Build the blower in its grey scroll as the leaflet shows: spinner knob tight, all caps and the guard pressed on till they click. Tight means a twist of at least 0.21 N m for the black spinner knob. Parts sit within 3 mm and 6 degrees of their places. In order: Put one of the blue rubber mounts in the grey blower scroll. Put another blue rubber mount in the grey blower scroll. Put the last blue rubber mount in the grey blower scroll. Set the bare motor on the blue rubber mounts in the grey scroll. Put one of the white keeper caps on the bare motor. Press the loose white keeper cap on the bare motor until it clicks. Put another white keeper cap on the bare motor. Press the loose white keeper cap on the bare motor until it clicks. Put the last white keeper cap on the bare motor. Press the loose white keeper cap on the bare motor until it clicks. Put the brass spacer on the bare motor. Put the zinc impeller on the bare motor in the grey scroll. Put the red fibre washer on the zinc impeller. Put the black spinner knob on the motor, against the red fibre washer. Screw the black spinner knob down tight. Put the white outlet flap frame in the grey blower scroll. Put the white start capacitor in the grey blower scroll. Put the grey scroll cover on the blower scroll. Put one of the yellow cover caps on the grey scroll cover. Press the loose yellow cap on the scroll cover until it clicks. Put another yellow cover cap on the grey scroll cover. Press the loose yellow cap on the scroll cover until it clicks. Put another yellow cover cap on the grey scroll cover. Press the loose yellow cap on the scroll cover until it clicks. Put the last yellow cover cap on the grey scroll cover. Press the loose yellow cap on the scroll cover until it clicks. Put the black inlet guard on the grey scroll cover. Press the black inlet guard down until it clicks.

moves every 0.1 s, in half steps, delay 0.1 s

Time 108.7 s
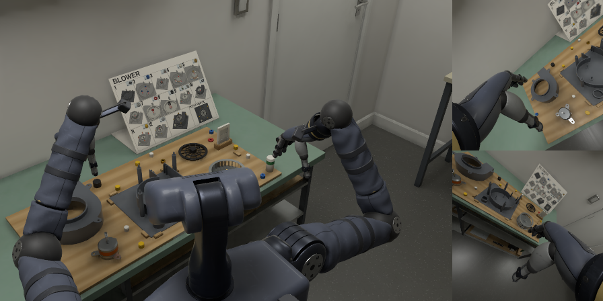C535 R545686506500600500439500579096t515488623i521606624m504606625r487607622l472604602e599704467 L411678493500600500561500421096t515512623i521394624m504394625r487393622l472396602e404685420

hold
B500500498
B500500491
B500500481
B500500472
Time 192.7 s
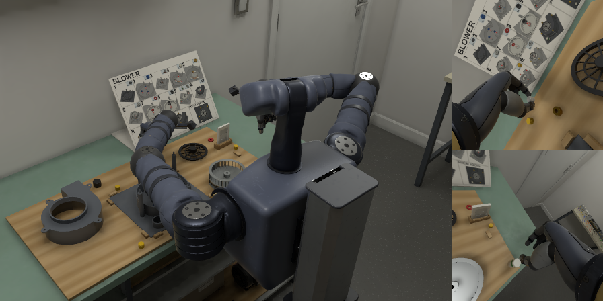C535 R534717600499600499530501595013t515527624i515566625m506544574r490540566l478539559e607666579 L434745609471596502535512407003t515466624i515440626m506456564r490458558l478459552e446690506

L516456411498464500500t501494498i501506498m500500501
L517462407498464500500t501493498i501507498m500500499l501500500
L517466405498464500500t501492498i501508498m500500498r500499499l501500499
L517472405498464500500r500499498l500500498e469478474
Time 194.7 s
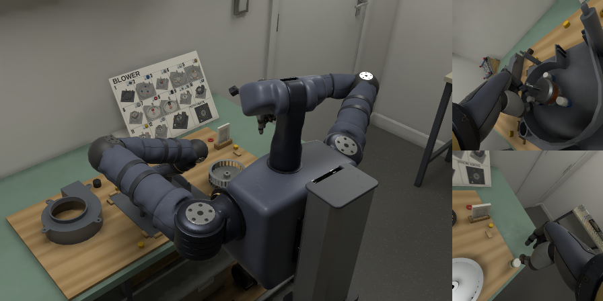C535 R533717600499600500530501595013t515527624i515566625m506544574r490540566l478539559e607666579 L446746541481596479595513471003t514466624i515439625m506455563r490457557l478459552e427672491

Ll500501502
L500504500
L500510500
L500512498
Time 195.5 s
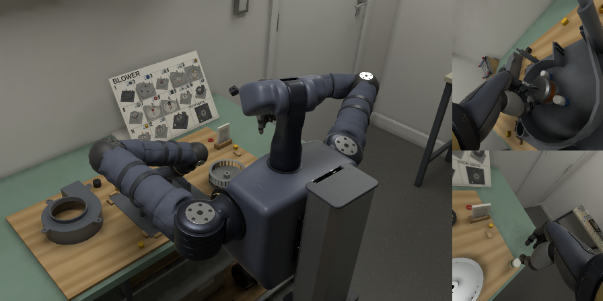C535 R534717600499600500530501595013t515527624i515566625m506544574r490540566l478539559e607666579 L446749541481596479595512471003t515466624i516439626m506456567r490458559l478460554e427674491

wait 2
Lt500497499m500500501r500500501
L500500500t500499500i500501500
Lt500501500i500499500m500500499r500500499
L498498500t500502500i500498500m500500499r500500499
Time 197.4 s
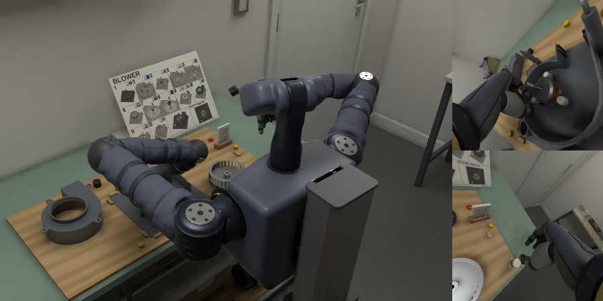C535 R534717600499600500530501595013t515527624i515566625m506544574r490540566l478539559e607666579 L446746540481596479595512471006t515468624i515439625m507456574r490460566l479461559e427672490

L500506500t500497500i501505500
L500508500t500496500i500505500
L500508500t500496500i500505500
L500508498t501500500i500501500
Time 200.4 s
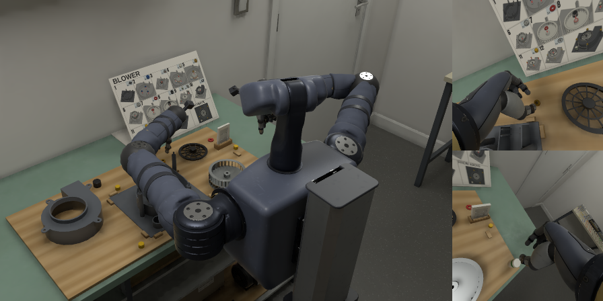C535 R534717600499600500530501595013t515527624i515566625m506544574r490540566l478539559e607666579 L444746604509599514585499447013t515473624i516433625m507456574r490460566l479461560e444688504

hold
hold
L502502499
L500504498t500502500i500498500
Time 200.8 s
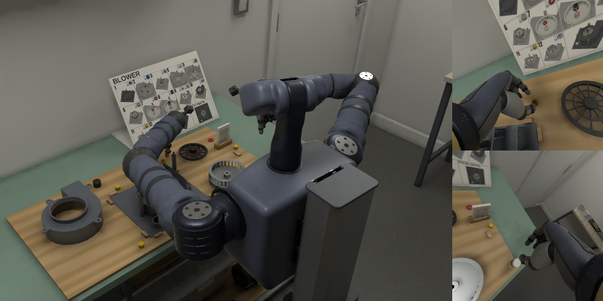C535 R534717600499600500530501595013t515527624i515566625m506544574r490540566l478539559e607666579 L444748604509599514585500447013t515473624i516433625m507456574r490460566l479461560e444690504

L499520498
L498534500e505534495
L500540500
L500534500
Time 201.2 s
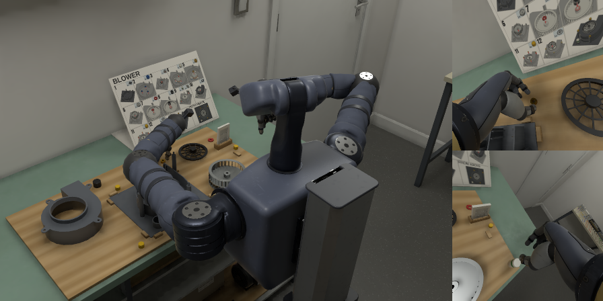C535 R534717600499600500530501595013t515527624i515566625m506544574r490540566l478539559e607666579 L444752603509599514585500447016t515475624i516432625m507456574r490460566l479461560e444693504

L500518500502502500500
L500506498
hold
hold
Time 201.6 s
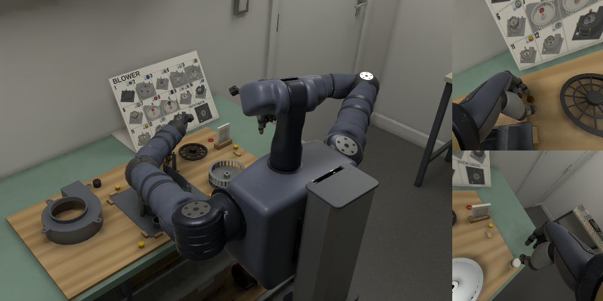C535 R534717600499600500530501595013t515527624i515566625m506544574r490540566l478539559e607666579 L444756603509598515584500446015t515474624i516432625m507456574r490460566l479461560e445696504

Lt499496500i499504500
Lt500495500i500505500
Li500505500
Lt500494500i501506500
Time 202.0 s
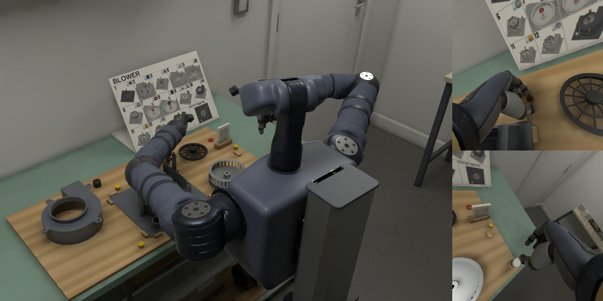C535 R534717600499600500530501595013t515527624i515566625m506544574r490540566l478539559e607666579 L444756603509598515584500446011t515472625i515436626m507456574r490460566l479461560e445696504

Li500505500
Lt500494500
Lt500495499i500504499
Lt500490497i501508497m500500497r500500498l500500498
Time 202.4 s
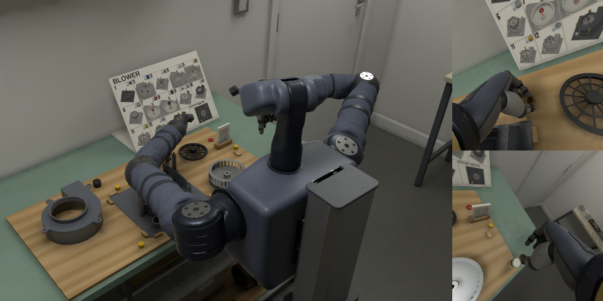C535 R534717600499600500530501595013t515527624i515566625m506544574r490540566l478539559e607666579 L444756603510598515584500446007t515470625i515440626m507456574r490460566l479461560e445696504

Lr500500497l501500497
Lm500500497
Lm500500497r500500497l501499497
Lm500500497r500500497
Lm500500497l500500498
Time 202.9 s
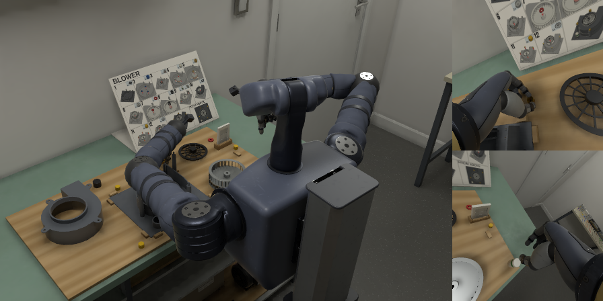C535 R534717600499600500530501595013t515527624i515566625m506544574r490540566l478539559e607666579 L444756603509598515584500446005t515469624i516442625m507456570r490460562l479460556e445696504

Lm500500497r500500497l500500498
hold
L498500500m500500497r500499498l500499498
L498484500
L499460496t500493499i501506499l500499499
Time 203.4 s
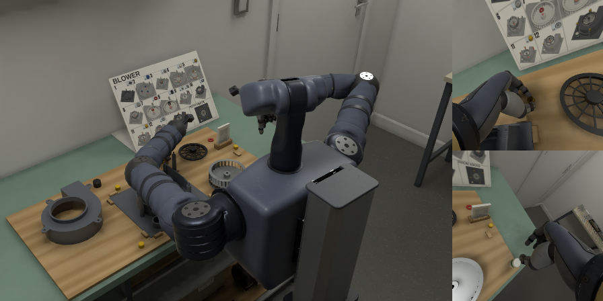C535 R533717600499600500530501595013t515527624i515566625m506544574r490540566l478539559e607666579 L444755603509598515584500446005t515469624i516441625m507456565r490459558l479460553e445696504

L503436480t501495499i501504499m499500500r499499500
L502424459500502500500i501505499m499500502r499499501l500500501
L503426439l500500502e435458455
L507432423498504500500m500500502e433460446
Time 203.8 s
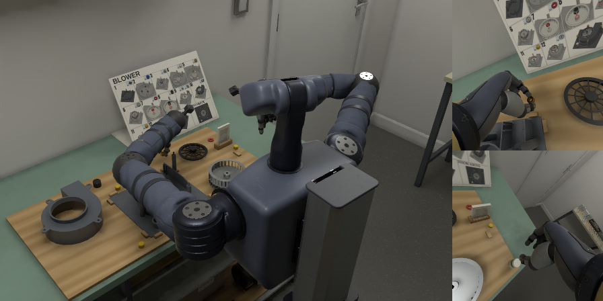C535 R534717600499600499530501595013t515527624i515566625m506544574r490540566l478539559e607666579 L445742597509598515584501446005t515469625i516441626m506456566r490458559l478459553e438691500

L509440416498504500500t500494498i500506498r500500501e438468443
L507446413499504498500i501507498e442468442
Re498504500 L508452409499504498500t501493498m500500499r500500499l501500499
L508458403498504500500t501492498i501508498
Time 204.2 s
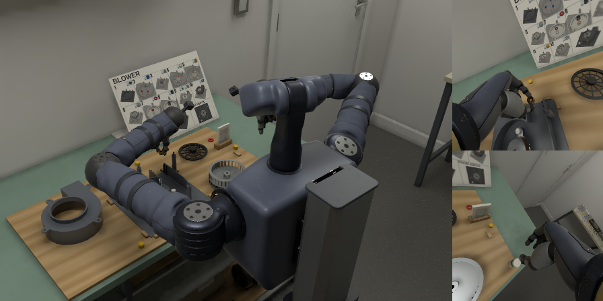C535 R534718600500600499530501595013t515527624i515566625m506544574r490540566l478539559e607666579 L446730579510598515582500443005t515468624i516441625m506456567r490458560l478459554e424683488

L509466399498506500500m500500498r500500498
L509484397498506500500l500500499
L507502407498504500500
L505522423498504500500
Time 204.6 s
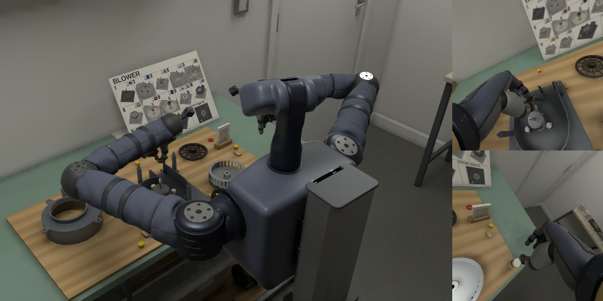C535 R533717600499600499530501595013t515527624i515566625m506544574r490540566l478539559e607666579 L448724558510598515580501440005t515468624i516441626m506456565r490458558l478459553e414679473

L505536456
L501538486t501493499i501507498
L502524500t501494499i501506498
Lt501495499i501505498m500500501r500500501l501500501
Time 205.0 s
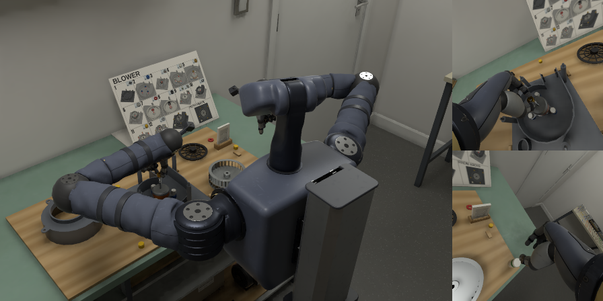C535 R533717600499600500530501595013t515527624i515566625m506544574r490540566l478539559e607666579 L448731550510598514579500439005t516469625i516441626m506456565r490458558l478459553e411683466

Lt500495499m500500502
L500500498r500500502l501500502
hold
hold
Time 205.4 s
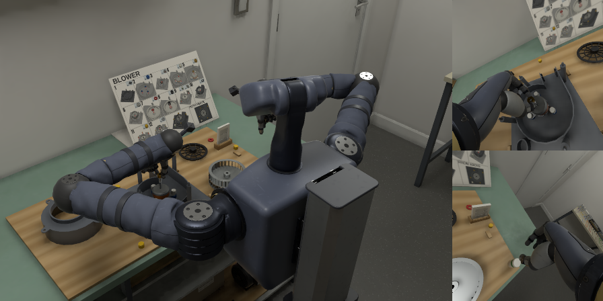C535 R533717600499600500530501595013t515527624i515566625m506544574r490540566l478539559e607666579 L449731550510598514579500439006t516469625i516441625m506456567r490458560l479459554e411683466

L498504500
L496508499
L496512499
L498512500
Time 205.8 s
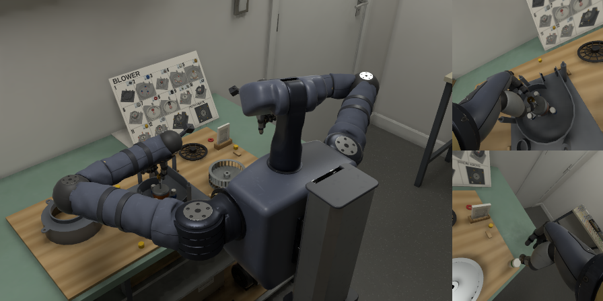C535 R534717600499600500530501595013t515527624i515566625m506544574r490540566l478539559e607666579 L448732550510598514579500439006t515469625i516441625m506456567r490458560l479459555e411684466

L498512500
L500512500
L500512498
L500512498
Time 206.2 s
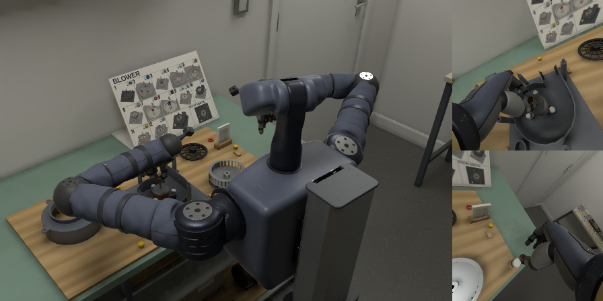C535 R534717600499600500530501595013t515527624i515566625m506544574r490540566l478539559e607666579 L448735550510598514579500439006t516469625i516441625m506456567r490458560l479459555e411685466

L498512500
L500512500
L500512498
L500512498
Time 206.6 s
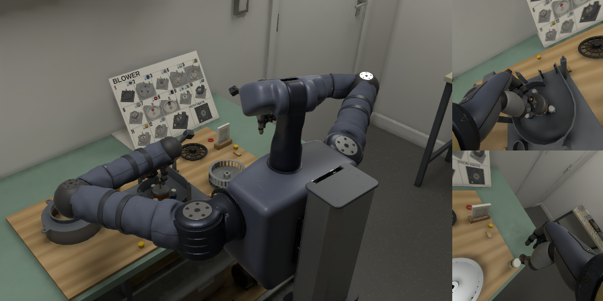C535 R534717600499600500530501595013t515527624i515566625m506544574r490540566l478539559e607666579 L448738550510598514579500439006t516469625i516441625m506456567r490458560l479459555e411687466

L499510498
L499512498
L499512498e500498500
L498512500
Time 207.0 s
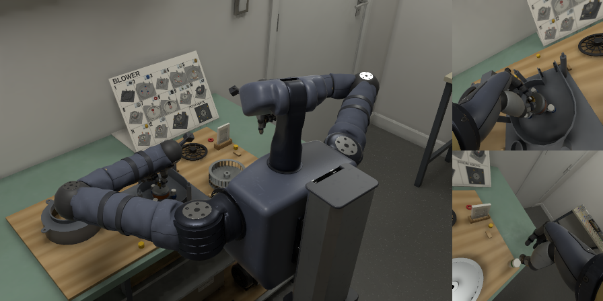C535 R534717600499600500530501595013t515527624i515566625m506544574r490540566l478539559e607666579 L448741550510598514579500439005t516469625i516441625m506456567r490458560l479459555e411688465

L500510500t500493498m500500501
L500512498t500492498i501506499m500501500r500500499
L499512498t499494498i500505499
L498512500t499495499
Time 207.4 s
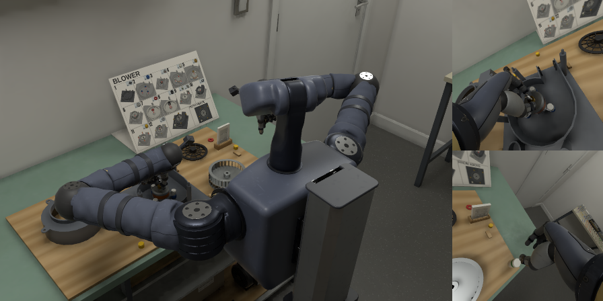C535 R534717600499600500530501595013t515527624i515566625m506544574r490540566l478539559e607666579 L448743550510598514579500439005t516468625i516441626m506456567r490458560l479459555e411689466

L498508500
L500500500m500499501r500500501
L498500500
hold
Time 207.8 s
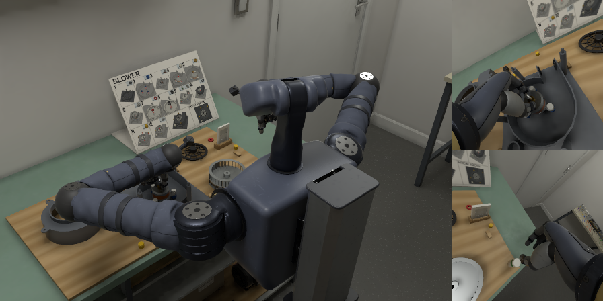C535 R534717600499600500530501595013t515527624i515566625m506544574r490540566l478539559e607666579 L448743550510598514579500439005t516469625i516441626m506456568r490458560l479459555e411689466

hold
hold
hold
R504480499 L500500498t500496499i501504499
R510462500500498500500 L500498498t500499500i500501500
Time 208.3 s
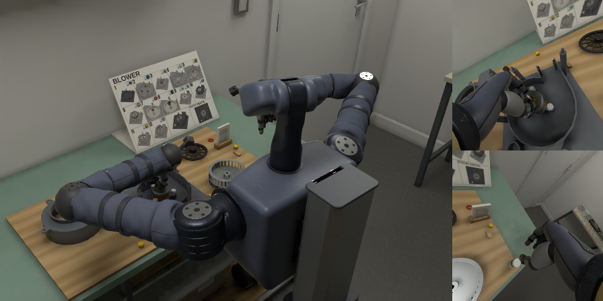C535 R534717600500600499530501595013t515527624i515566625m506544574r490540566l478539559e607666579 L448743550510598514579500439005t516469625i516441626m506456568r490458561l479459555e411689465

R519462499500486500500 L500496500t500501500i500499500
R527474499500474500500 L500492500t500503500i500498500
R535486499500468500500 L502476500t500504500i500497500
R540494498500466500500 L509458504t500504500i499495500
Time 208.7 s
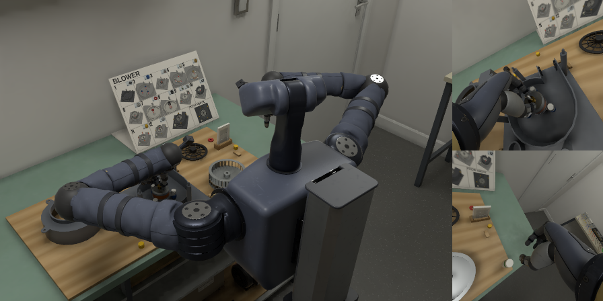C535 R538710600499600499517501599013t515527624i515566625m506544574r490540566l478539559e614666576 L448742550510598514579500439008t516471625i516439626m506456568r490458561l479459555e411689466

R542498496502464500500 L533456518498508501500i499493500m500500502r500500502l500500502
R544500497502464500500 L562462534495514503500t499501499m500501504r500502503
R548500498500464500500 L582476545495518505500r500502503e540478578
R548500500498464500500 L591486548494520507500i500499500m500501503r500501503l500500502e546480580
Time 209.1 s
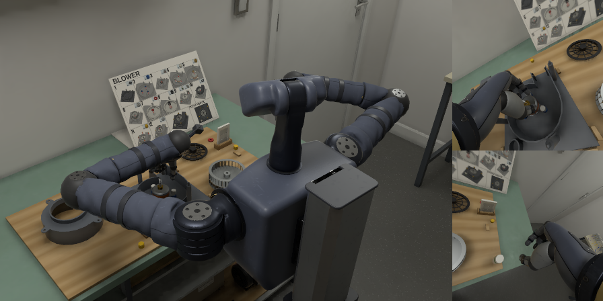C535 R548709599500600500490500600013t515527624i515566625m506544574r490540566l478539559e628673567 L457733555510599511575500434014t516474625i515433626m507456571r490459563l479459556e414685472

R546502497498464500500 L594494546494522507500m500500502e554486580
R545500495500464500500 L594496546495520505500r500500502
R545500495500462500500 L594498546495520505500l500501501
R546498497500462500500 L596496547496520507500m500500501
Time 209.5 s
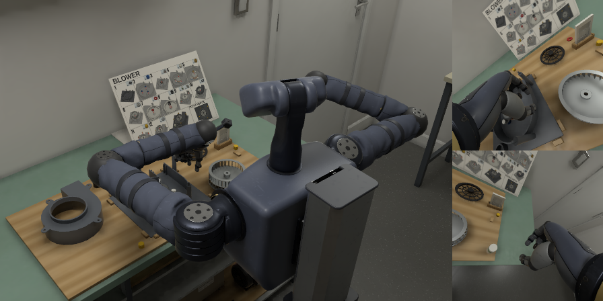C535 R559709598500600500460501592013t515527624i515566625m506544574r490540566l478539559e643684552 L480732566506600504562500422014t515474624i515432626m507457573r490460566l478460558e429682493

R544502497500464500500 L594496546496522507500e575490564
R542506498500466500500e527534451 L590500545497522505500e572490557
R537512499500468500500e518534459 L579518538497518505500l501501501
R529520499500472500500 L563538530497514505500
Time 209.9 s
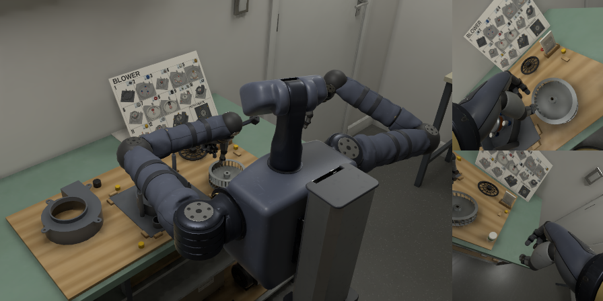C535 R567710598500600500440500580013t515527624i515566625m506544574r490540566l478539559e647690544 L497732575502600501551500414014t515474624i515432626m507457574r490460566l478460559e441680503

R518530500500484500500 L536542519500508502500e533538516
R510534500500494500500 L511538507e512548503
R502522499 L498524500e502534499
L497508497
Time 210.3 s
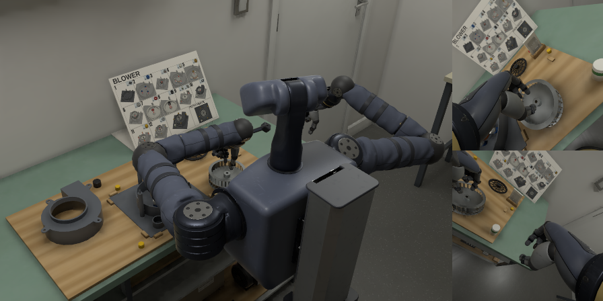C535 R571717598500600500432500573013t515527624i515566625m506544574r490540566l478539559e649694538 L504741578500600499547499412014t515474624i515432626m507457574r490460566l479461560e450687508

hold
hold
L500500500
Lt500504501i500495501m499500504
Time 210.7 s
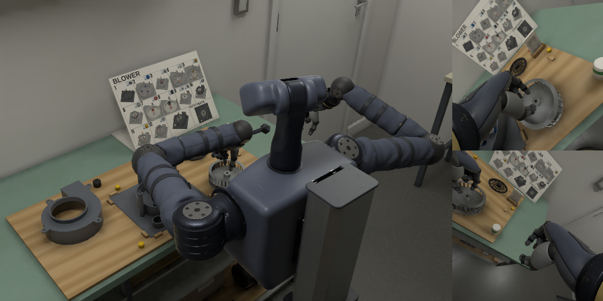C535 R571717598500600500432500573013t515527624i515566625m506544574r490540566l478539559e650694537 L504741578500600500547500412014t515474624i515432626m507457574r490460566l479461560e450689508

Lt499515503i500482502m498495523
Lt500528501i503472500m497472544
Lt500532498i506472498m501448544
Lt500524497i505481497m502448527
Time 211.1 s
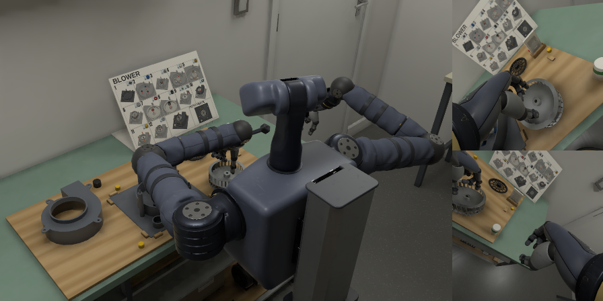C535 R571717598500600500432500573013t515527624i515566625m506544574r490540566l478539559e650694537 L504741578500600500547500412066t515499626i518405627m505433618r490460566l479461560e450689508

Lt500513497i505489497m501463507
Li503496499m501482500
hold
hold
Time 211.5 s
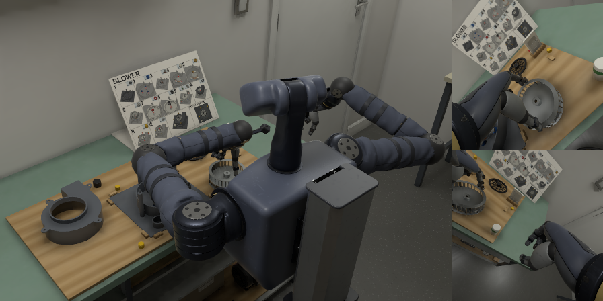C535 R571717598500600500432500573013t515527624i515566625m506544574r490540566l478539559e650694537 L504741578500600500547500412096t515512623i523396625m506395625r490460566l479461560e450689508

L500506500t500496501i501504501m500505500
L498512500t500488501i500512501m500512500
L498516501500502500500t500486501i500513500m500512500
L498514501t500487500i500510499m500512500e502522499
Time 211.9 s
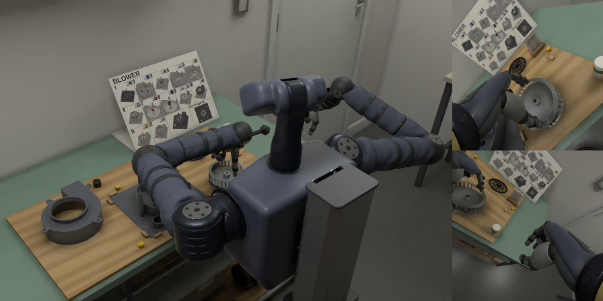C535 R571717598500600500432500573013t515527624i515566625m506544574r490540566l478539559e650694537 L504743578500600500546500411081t515502624i523406626m506404625r490460566l479461560e450690507

L500514500t500488500i500510500m500512500e501528496
L500516500t500487500i500513500m500512500e503526497
R500500500 L498516500t500486500i500513500m500512500e502516499
L499514498t500488500i500512500m500512500e500512498
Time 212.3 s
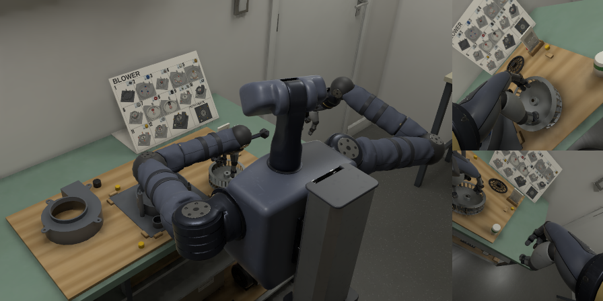C535 R571717598500600500432500573013t515527624i515566625m506544574r490540566l478539559e650694537 L504746578500600500546500411056t515489624i523419625m506417625r490460566l479461560e450695507

L499514498t500497500i500501500m500502500
L500514500t501488498i500506499m500506498r500499498l500500498
L500514500t500498500i500502500m500503500r500499500l500499500
L500512498t501492499i500506499m500506499r500500499l500500499
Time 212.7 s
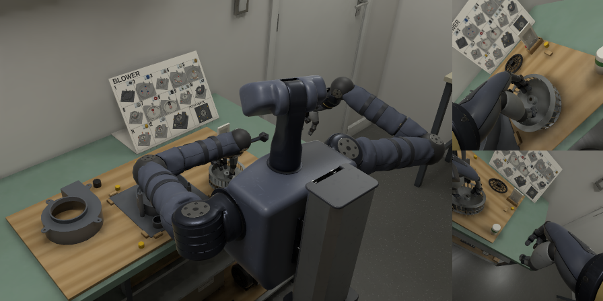C535 R571717598500600500432500573013t515527624i515566625m506544574r490540566l478539559e650694537 L503750578500600500546500411033t515476624i524428625m506427624r490460565l479461559e450697506

L500508498t500503501i500500501m500501501r500500501l500500501
hold
hold
hold
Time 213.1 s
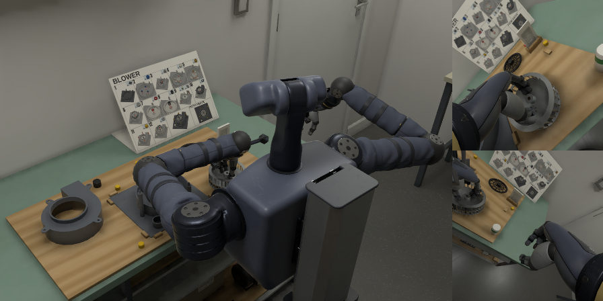C535 R571717598500600500432500573013t515527624i515566625m506544574r490540566l478539559e650694537 L503751578500600500546500411035t515478624i524428626m506428625r490460566l479461560e450698506

Lt500496500i500505500m500504500
Lt500489500i500506500m500511500
Li500507500
Lt500495500i500507500m500505500
Lt500500499i500502500
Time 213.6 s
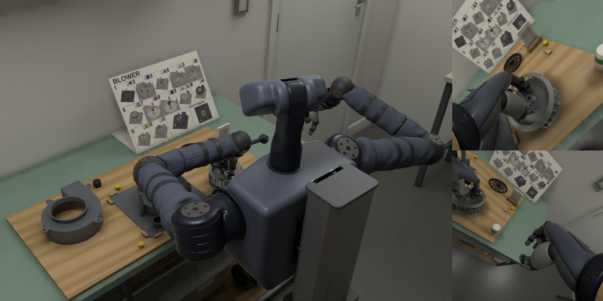C535 R571717598500600500432500573013t515527624i515566625m506544574r490540566l478539559e650694537 L503751578500600500546500411020t515470625i524434626m506436625r490460566l479461560e450698506

Lt500495498i500503499m500503499r500500499l500500499
Lt501488496i499505498m500506497r500500497l500500497
Lt500492498i499503498m500504498l501500497
Lt501492498i499503499r500500497
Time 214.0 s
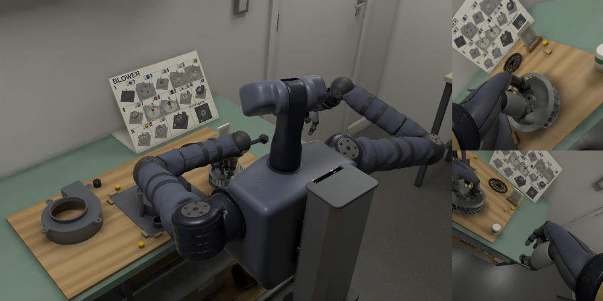C535 R571717598500600500432500573013t515527624i515566625m506544574r490540566l478539559e650694537 L503751578500600500546500411017t515469624i524437625m507438625r490460564l479461558e450698506

Lt501491498m499504499r500500497l501499498
Li500504499l501500498
Li500505499m500505498r500500497l500500498
Lt501491498r500500497l500500498
hold
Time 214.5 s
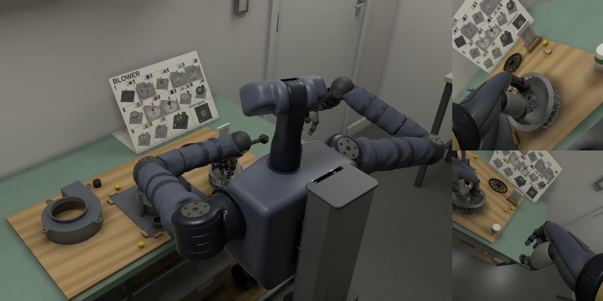C535 R571717598500600500432500573013t515527624i515566625m506544574r490540566l478539559e650694537 L503751578500600500546500411016t515468624i524437625m506438625r490460560l479461554e450698506

Lm500505498r500499497l500499498
hold
hold
L500480500r499499499l500499499
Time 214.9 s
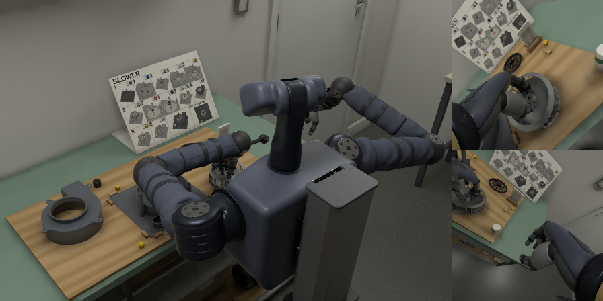C535 R571717598500600500432500573013t515527624i515566625m506544574r490540566l478539559e650694537 L503751578500600500546500411016t516468624i524437625m506438625r490459557l479460552e450698506

L496458499
L484436492t500490497i499505498r499499499l500499499
L466424481r500498499e462456486
L445426472500502500500t500488496i499506498m500506498
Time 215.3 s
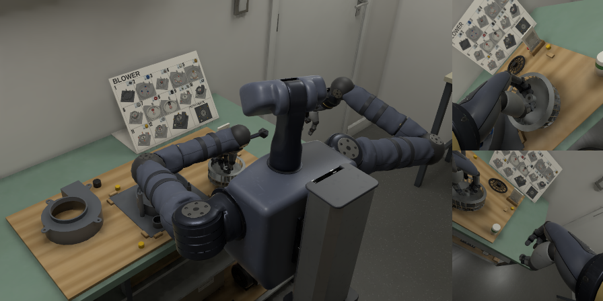C535 R571717598500600500432500573013t515527624i515566625m506544574r490540566l478539559e650694537 L502743577500600500546500411016t516468624i524437625m506438625r490458556l478459551e448694506

L430438466500504500500t501487496i498507498m499507497
L423448462t501486496
L421450460498504500500
L420456457e435478440
